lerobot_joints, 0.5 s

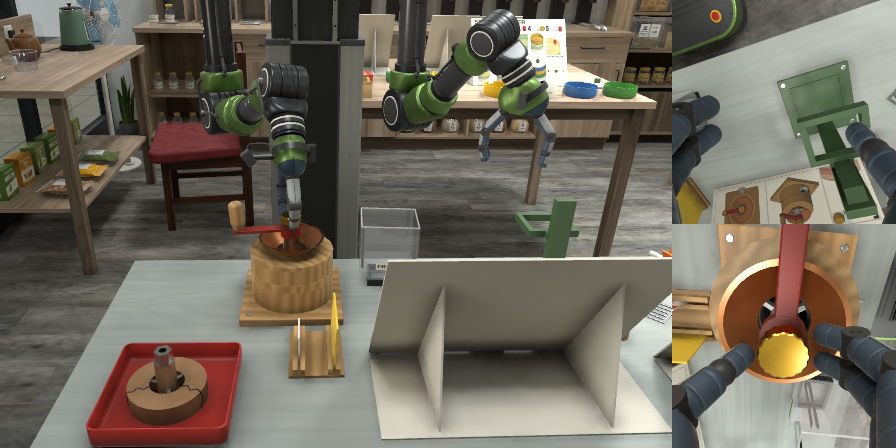R joints -26 -3 120 -11 -78 -164, 458 -56 919, 0 1 -100, -99 -15 0, 42, tips 0 -30 145, 12 29 147, -12 29 147. L joints 21 -7 139 -28 -101 -147, 364 381 1000, 0 -1 -100, 40 92 -1, 92, tips 0 55 146, 12 -54 147, -12 -54 147. Torso joints 656. Base. Camera 1419 -36 1356, -90 6 -43, 6 100 1
{"right_j1.pos": -26.4, "right_j2.pos": -2.7, "right_j3.pos": 119.6, "right_j4.pos": -11.3, "right_j5.pos": -78.3, "right_j6.pos": -163.7, "right_grip.pos": 34, "right_thumb_x.pos": 0.0, "right_thumb_y.pos": -30.4, "right_thumb_z.pos": 145.2, "right_index_x.pos": 11.5, "right_index_y.pos": 29.2, "right_index_z.pos": 146.6, "right_middle_x.pos": -11.5, "right_middle_y.pos": 29.1, "right_middle_z.pos": 146.5, "left_j1.pos": 20.8, "left_j2.pos": -6.7, "left_j3.pos": 139.1, "left_j4.pos": -27.5, "left_j5.pos": -100.8, "left_j6.pos": -147.3, "left_grip.pos": 73, "left_thumb_x.pos": 0.0, "left_thumb_y.pos": 55.0, "left_thumb_z.pos": 145.7, "left_index_x.pos": 11.5, "left_index_y.pos": -53.7, "left_index_z.pos": 146.6, "left_middle_x.pos": -11.5, "left_middle_y.pos": -53.8, "left_middle_z.pos": 146.7, "t1.pos": 656.4, "forward.pos": 0.0, "left.pos": 0.0, "turn_left.pos": 0.0}

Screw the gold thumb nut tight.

{"right_j1.pos": -26.4, "right_j2.pos": -2.7, "right_j3.pos": 119.6, "right_j4.pos": -11.4, "right_j5.pos": -78.3, "right_j6.pos": -163.7, "right_grip.pos": 23, "right_thumb_x.pos": 0.0, "right_thumb_y.pos": -23.3, "right_thumb_z.pos": 145.2, "right_index_x.pos": 11.5, "right_index_y.pos": 21.0, "right_index_z.pos": 146.6, "right_middle_x.pos": -11.5, "right_middle_y.pos": 20.9, "right_middle_z.pos": 146.5, "left_j1.pos": 20.9, "left_j2.pos": -6.8, "left_j3.pos": 139.1, "left_j4.pos": -27.5, "left_j5.pos": -100.8, "left_j6.pos": -147.3, "left_grip.pos": 73, "left_thumb_x.pos": 0.0, "left_thumb_y.pos": 54.5, "left_thumb_z.pos": 145.7, "left_index_x.pos": 11.5, "left_index_y.pos": -53.6, "left_index_z.pos": 146.6, "left_middle_x.pos": -11.5, "left_middle_y.pos": -54.1, "left_middle_z.pos": 146.7, "t1.pos": 656.4, "forward.pos": 0.0, "left.pos": 0.0, "turn_left.pos": 0.0}
